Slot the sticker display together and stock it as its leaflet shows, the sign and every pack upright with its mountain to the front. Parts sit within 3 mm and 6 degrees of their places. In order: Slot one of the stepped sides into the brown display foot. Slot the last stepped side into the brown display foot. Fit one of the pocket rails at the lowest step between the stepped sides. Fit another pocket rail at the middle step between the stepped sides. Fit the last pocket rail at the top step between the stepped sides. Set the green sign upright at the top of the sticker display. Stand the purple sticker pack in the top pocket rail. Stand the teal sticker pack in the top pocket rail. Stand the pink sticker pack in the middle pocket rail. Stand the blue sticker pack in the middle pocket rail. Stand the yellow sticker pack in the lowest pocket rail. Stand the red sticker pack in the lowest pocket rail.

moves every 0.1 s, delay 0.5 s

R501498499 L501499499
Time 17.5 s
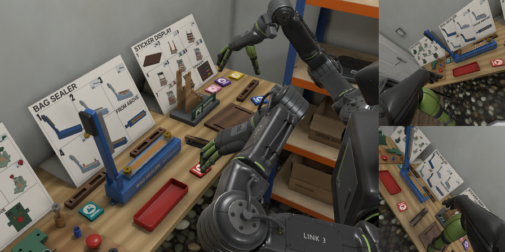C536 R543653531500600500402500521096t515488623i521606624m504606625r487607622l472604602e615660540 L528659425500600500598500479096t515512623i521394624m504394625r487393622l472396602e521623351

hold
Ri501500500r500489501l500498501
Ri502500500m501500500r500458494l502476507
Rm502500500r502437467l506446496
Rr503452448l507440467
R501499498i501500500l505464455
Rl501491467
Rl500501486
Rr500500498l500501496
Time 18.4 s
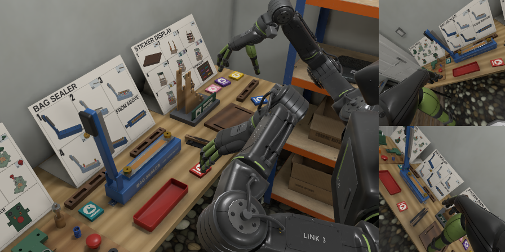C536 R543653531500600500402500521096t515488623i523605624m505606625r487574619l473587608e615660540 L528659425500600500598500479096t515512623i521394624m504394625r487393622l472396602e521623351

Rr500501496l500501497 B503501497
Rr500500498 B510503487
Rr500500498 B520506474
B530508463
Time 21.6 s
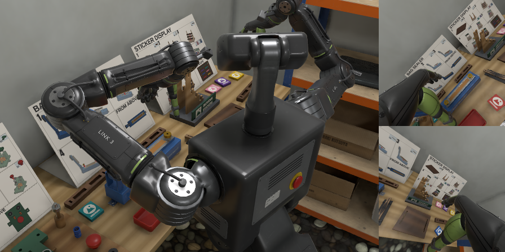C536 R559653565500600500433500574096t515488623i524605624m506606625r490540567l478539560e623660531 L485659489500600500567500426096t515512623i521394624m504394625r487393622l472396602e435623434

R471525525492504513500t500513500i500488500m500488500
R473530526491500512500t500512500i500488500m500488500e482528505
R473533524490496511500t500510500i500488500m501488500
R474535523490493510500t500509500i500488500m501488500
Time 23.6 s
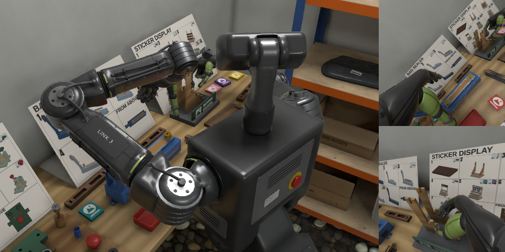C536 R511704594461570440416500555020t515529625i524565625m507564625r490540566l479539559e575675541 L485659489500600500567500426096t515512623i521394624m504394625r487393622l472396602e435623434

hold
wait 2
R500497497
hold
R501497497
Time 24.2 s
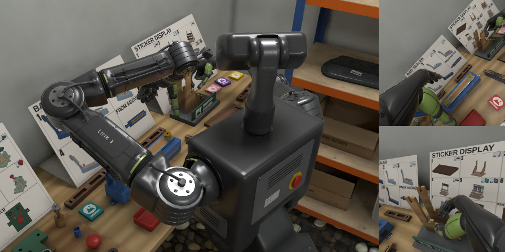C536 R511704594461570441416500555020t515529625i524565625m507564625r490540566l479539559e575676540 L485659489500600500567500426096t515512623i521394624m504394625r487393622l472396602e435623434

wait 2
R499506495
R498512491501500500500
R496514489
R495513489
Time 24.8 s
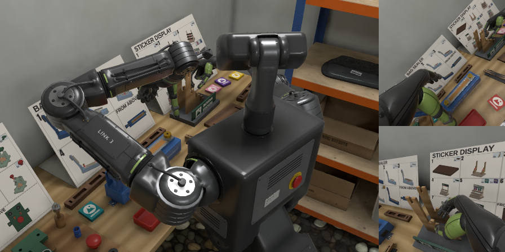C536 R511704594461571441416500555020t515529625i524565625m507564625r490540566l479539559e575677540 L485659489500600500567500426096t515512623i521394624m504394625r487393622l472396602e435623434

R494513488
R494512489
R496507493
hold
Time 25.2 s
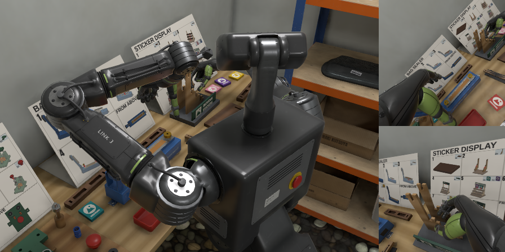C536 R510707592462571441416500555020t515529625i524565625m507564625r490540566l479539559e577680539 L485659489500600500567500426096t515512623i521394624m504394625r487393622l472396602e435623434

hold
hold
Rt500507499i500496500m500496500
hold
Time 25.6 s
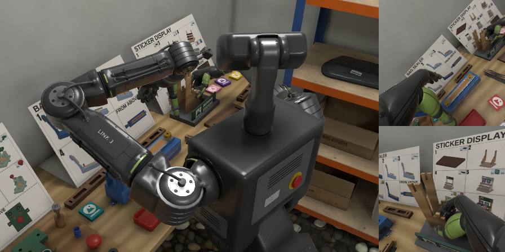C536 R508713588461571441416500555020t515529625i524565625m507564625r490540566l479539559e579686537 L485659489500600500567500426096t515512623i521394624m504394625r487393622l472396602e435623434

Rt500506500i500496500m500495500
Rt500504500i500496500m500495500
Rt500503500i500496500m500495500
Rt500504500i500496500m500495500
Rt500501500i500496500m499500500
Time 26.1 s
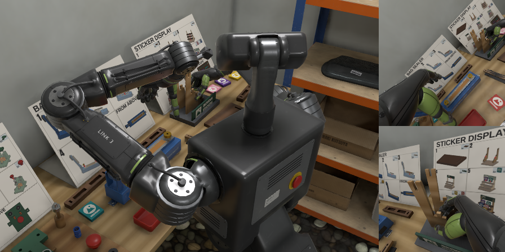C536 R508714588461571441416500555018t515530625i524564625m507563625r490540566l479539559e579686536 L485659489500600500567500426096t515512623i521394624m504394625r487393622l472396602e435623434

Rt500499500i500495500m500501500
R500495498
R501487498t500509498i499498499m500495499
R501481498t501517495i499497498m499492497r500500497l500500498
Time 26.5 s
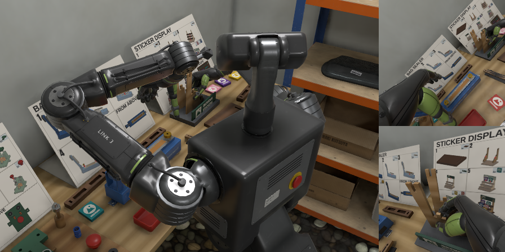C536 R508714588461571441416500555005t515537624i524558625m507557625r490540566l479539559e579686536 L485659489500600500567500426096t515512623i521394624m504394625r487393622l472396602e435623434

R500480498t502520493i498495497m499491496
R500485498i498492497r500500497l501500497
Rm500491495r500500497
Ri498491497r500500497l501500498
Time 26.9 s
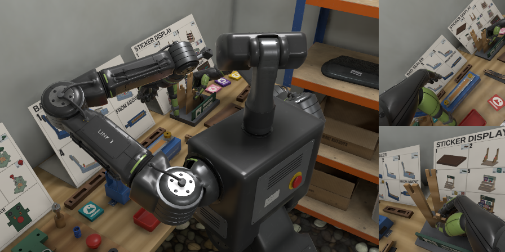C536 R508713588461571441416500555005t515535625i524554626m506557626r490540566l479539559e579686536 L485659489500600500567500426096t515512623i521394624m504394625r487393622l472396602e435623434

Rr500500497l500500498
hold
Rr500500497l500500498
R500498498
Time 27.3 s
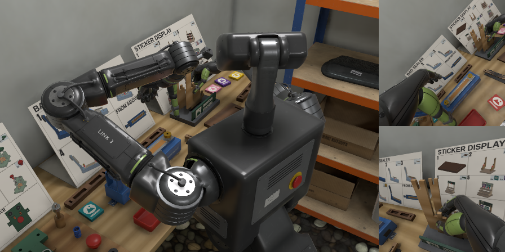C536 R508706588461571441416500555001t515539624i523556625m506555626r490540563l479539557e580685537 L485659489500600500567500426096t515512623i521394624m504394625r487393622l472396602e435623434

R501492498500503500500r500501498l500501498
R502482497501508499500
R503475495501513497500
R503472494501516497500r499501499l500501499
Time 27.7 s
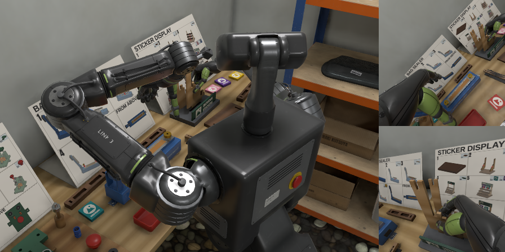C536 R508706588461571441416500555001t515539624i523555625m507555625r491540560l479539554e580685537 L485659489500600500567500426096t515512623i521394624m504394625r487393622l472396602e435623434

R503475494501518497500e527501496
R503480495501519498500
R504486495500519498500r500502499l500501499
R506490494499519498500
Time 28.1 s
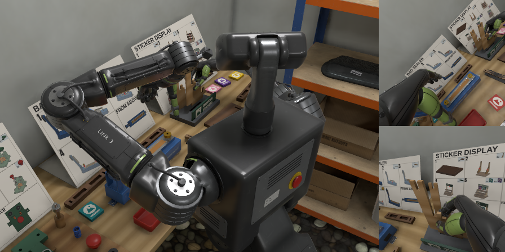C536 R508702587458572445421500561001t515539624i523555625m507555625r491540557l479540552e583686536 L485659489500600500567500426096t515512623i521394624m504394625r487393622l472396602e435623434

R507494493499519499500
R509498491499519499500
R511500489499519499500
R512502487499519499500
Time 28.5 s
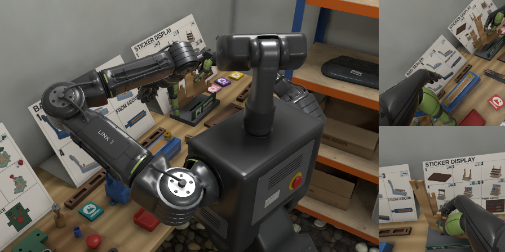C536 R509693586447575459441502581001t515539624i523555625m507555625r490541556l478541551e595687534 L485659489500600500567500426096t515512623i521394624m504394625r487393622l472396602e436623434

R513504486499519499500
R514504485499519499500
R514504483499519499500
R514505481500519499500
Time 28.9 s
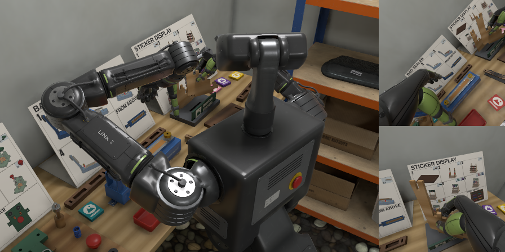C536 R513691584440576475466505594001t515539624i523555625m507555625r490543556l478542551e604688531 L485659489500600500567500426096t515512623i521394624m504394625r487393622l472396602e435623434

R514506480500519499500
R514505480500519499500
R513505480501519499500
R511506481502519499500
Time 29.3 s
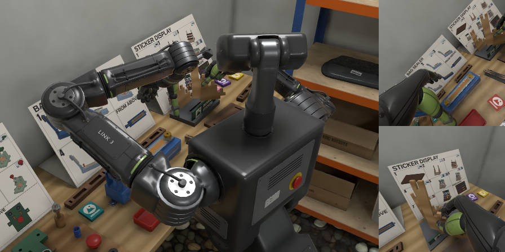C536 R519693579436576492495506600001t515539624i523555625m507555625r490543556l478542551e612689527 L485659489500600500567500426096t515512623i521394624m504394625r487393622l472396602e435623434

R510508482502519500500
R508509483502519500500
R507511484503518500500
R506513485505517500500
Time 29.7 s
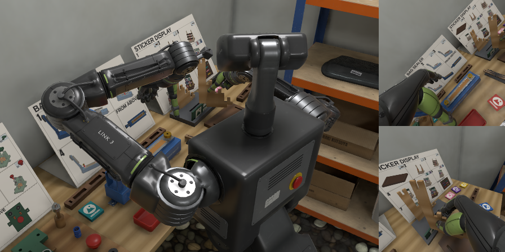C536 R525696571437577512524505597001t515539624i523555625m507555625r490543556l478542551e616692523 L485659489500600500567500426096t515512623i521394624m504394625r487393622l472396602e435623434

R504518487505514500500
R502522491504507500500
R501520495502502500500e506504491
hold
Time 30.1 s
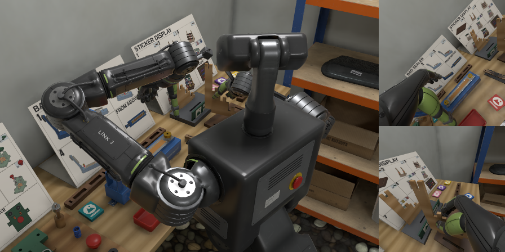C536 R530699565443575532551501586001t515539624i523555625m507555625r490543556l478542551e612698520 L485659489500600500567500426096t515512623i521394624m504394625r487393622l472396602e435623434

hold
R500499499
hold
hold
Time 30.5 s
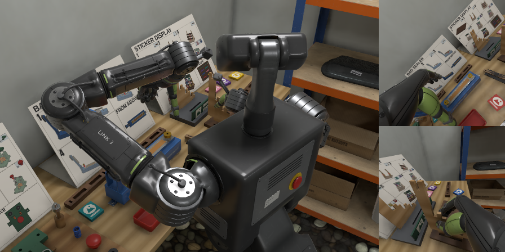C536 R532708561449573546564496577001t515539624i523555625m507555625r490543556l478542551e609705515 L485659489500600500567500426096t515512623i521394624m504394625r487393622l472396602e436623434

R500499498500501500500
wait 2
R499501499501499500500
R499504500502499500500
R499504499502500500500
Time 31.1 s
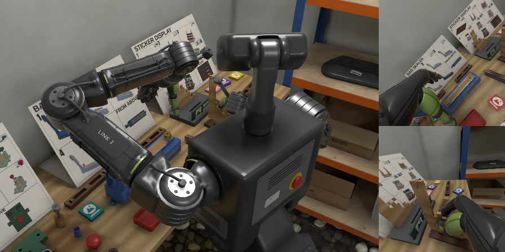C536 R532709561449572546564496577001t515539624i523555625m507555625r490543556l478542551e610705515 L485659489500600500567500426096t515512623i521394624m504394625r487393622l472396602e436623434

hold
hold
R500498499
hold
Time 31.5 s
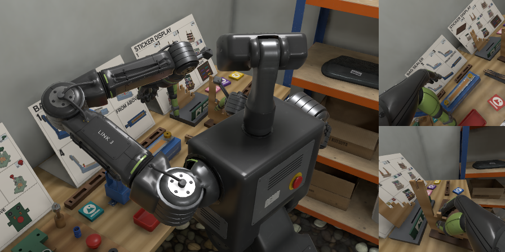C536 R531710561449572546564496577001t515539624i523555625m507555625r490543556l478542551e610705514 L485659489500600500567500426096t515512623i521394624m504394625r487393622l472396602e436623434

hold
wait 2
R500498500
hold
hold
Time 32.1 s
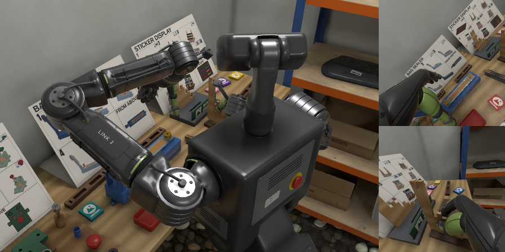C536 R531711561449572548564495577001t515539624i523555625m507555625r490543556l478542551e610705514 L485659489500600500567500426096t515512623i521394624m504394625r487393622l472396602e436623434

hold
R499501498
R499503498
R500504498
R500504498
hold
R500500499
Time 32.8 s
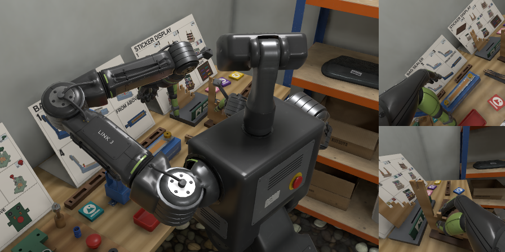C536 R531711562449571548564495577001t515539624i523555625m507555625r490543556l478542551e610705514 L485659489500600500567500426096t515512623i521394624m504394625r487393622l472396602e436623434

hold
hold
hold
R500503499501499500500
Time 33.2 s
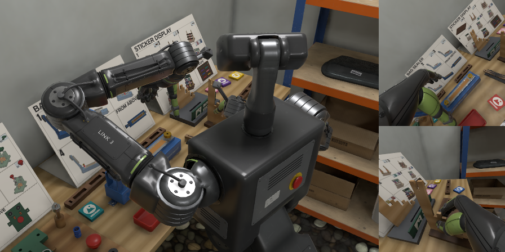C536 R531713561449571548564495577001t515539624i523555625m507555625r490543556l478542551e611706513 L485659489500600500567500426096t515512623i521394624m504394625r487393622l472396602e436623434

R500507498501499501500
R500505498
hold
hold
Rt501512496i499494498m499493497
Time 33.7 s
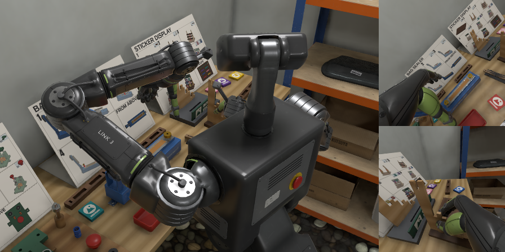C536 R531713562449571548564495577001t515539624i523555625m507555625r490543556l478542551e611706513 L485659489500600500567500426096t515512623i521394624m504394625r487393622l472396602e436623434

Rt500504499i500498499m499498499
Rt500499500i500501500m500501500
Rt500497500i500503500m500503500
Rt500495500i500505500m501505500
Rt500490500i500510500m500510500r500498504l500498504
R500499499t500492500i500507500m500507500r500499504l500499503
Rm499504500r500498507l501498506
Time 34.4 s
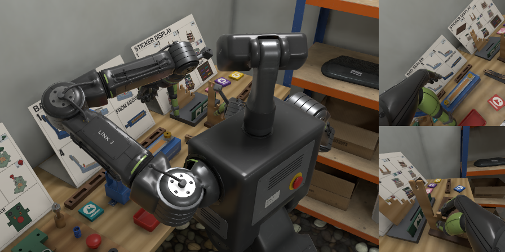C536 R531715561448570548564495577002t515538625i523556626m507555625r490543556l478542551e612706511 L485659489500600500567500426096t515512623i521394624m504394625r487393622l472396602e436623434

Rt500499500l500500503
Rr500500504l500500503
R501496498r500500502l500500502
R507487493r500500502l501499503
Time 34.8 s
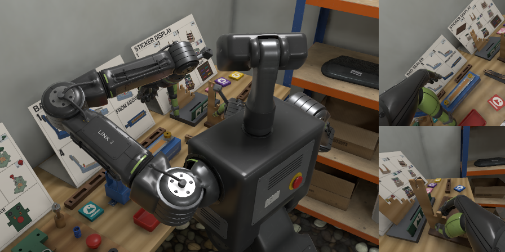C536 R531716561448571548563495577018t515531625i523564626m507563625r490541558l478541553e612706511 L485659489500600500567500426096t515512623i521394624m504394625r487393622l472396602e436623434

R513478488e510489504
R517470490499499500500r500500501e514483508
R518466498499497499500
R515469514497492498500
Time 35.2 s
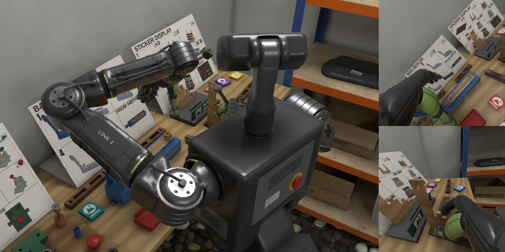C536 R531716561448571548563495577022t515528625i523566626m506565625r490541564l478540557e612706511 L485659489500600500567500426096t515512623i521394624m504394625r487393622l472396602e436623434

R511474529496487498500
R505481534496484497500
R498488534496482496500
R487493537496483495500
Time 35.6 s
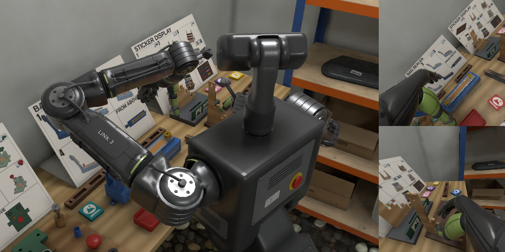C536 R537706558447571546562495578022t515528625i523566626m506565625r490540566l479539560e616702513 L485659489500600500567500426096t515512623i521394624m504394625r487393622l472396602e436623434

R476495538496484494500
R467488533497484494500
R464479525498483495500
R467475518500482496500
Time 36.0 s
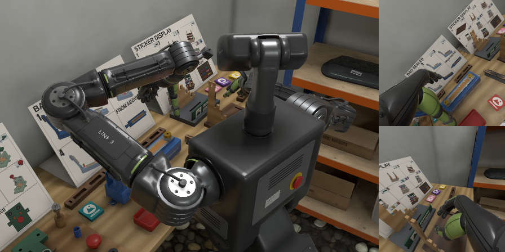C536 R541697570443576531545498589022t515528625i523566626m506565625r490540566l479539560e626688517 L485659489500600500567500426096t515512623i521394624m504394625r487393622l472396602e436623434

R472477512501482497500
R477481509501481498500
R480486509500481499500
R482491508500482499500
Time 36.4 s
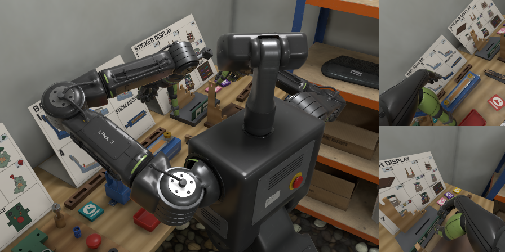C536 R530693585444582512522501598022t515528625i523566626m506565625r490540566l479539560e619683526 L485659489500600500567500426096t515512623i521394624m504394625r487393622l472396602e435623434

R484496507501482499500
R485499507501481499500
R486502507501481499500
R488504507501482500500
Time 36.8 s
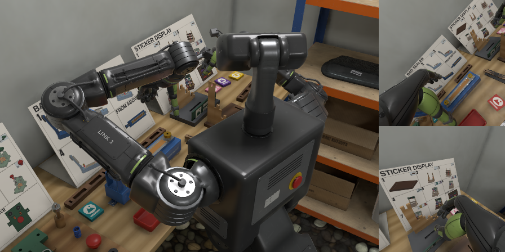C536 R519684590446584496494501600022t515528625i523566626m506565625r490540566l479539560e606681533 L485659489500600500567500426096t515512623i521394624m504394625r487393622l472396602e435623434

R488506507501482500500
R488508508501482500500
R488510508501482499500
R489514509501481499500
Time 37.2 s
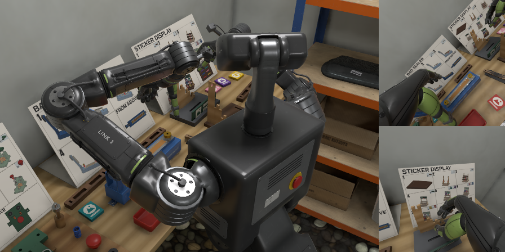C536 R512684593451585481466501594022t515528625i523566626m506565625r490540566l479539560e598679537 L485659489500600500567500426096t515512623i521394624m504394625r487393622l472396602e436623434

R490516509502482500500
R490518508502483500500
R491519506501483500500
R492521500501488499500
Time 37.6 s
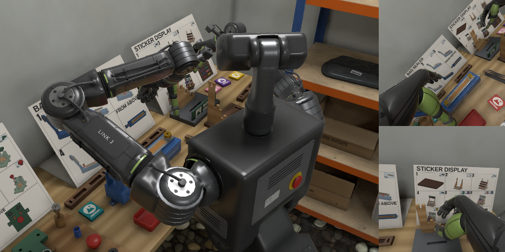C536 R507687597458585469441501581022t515528625i523566626m506565625r490540566l479539560e588678540 L485659489500600500567500426096t515512623i521394624m504394625r487393622l472396602e436623434

R492521494501494499500
R496514494
hold
R501499498
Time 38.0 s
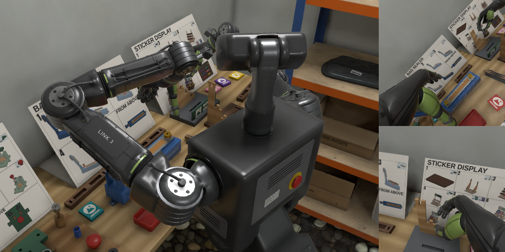C536 R502695601468586460422500562022t515528625i523566626m506565625r490540566l479539560e574672542 L485659489500600500567500426096t515512623i521394624m504394625r487393622l472396602e436623434

hold
hold
R498509493501500500500
R497520488
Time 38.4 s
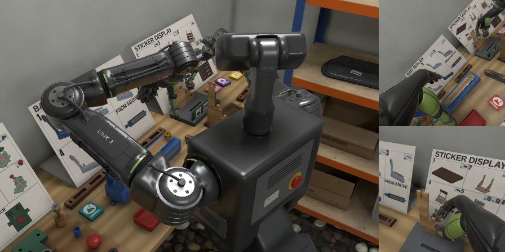C536 R500703600473586458416500555022t515528625i523566626m506565625r490540566l479539560e566670541 L485659489500600500567500426096t515512623i521394624m504394625r487393622l472396602e436623434

R496524488
R495520490500501500500
R496511493
hold
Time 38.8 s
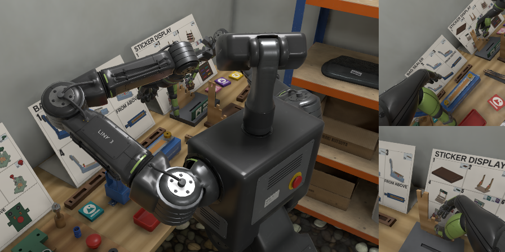C536 R500703600472587458416500555022t515528625i523566626m506565625r490540566l479539560e567670541 L485659489500600500567500426096t515512623i521394624m504394625r487393622l472396602e436623434

R500498498
hold
Rt500506500i500494500m500495500
hold
